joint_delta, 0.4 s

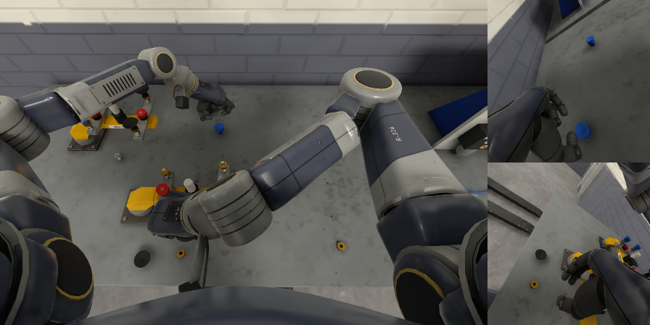R joints -4 81 -89 126 53 -72 55, 189 127 151, 0 2 -100, 22 98 2, 25, tips 15 27 125, 24 67 126, 6 67 125, -10 40 66, -21 39 59. L joints 35 80 -94 72 106 -53 -42, 561 87 81, -1 0 -100, -34 94 0, 17, tips 17 -25 107, 17 -69 107, 6 -43 74, -10 -40 66, -22 -39 60. Torso joints 610. Base. Head 0 60. Camera 102 0 594, 50 0 -87, 0 -100 0

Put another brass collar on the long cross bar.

R367441433449346386734499t500500500i500499500m500500500r500500500l501500499 L494491499490495507493499t500500500i500500500m500500499r500500500l500500500
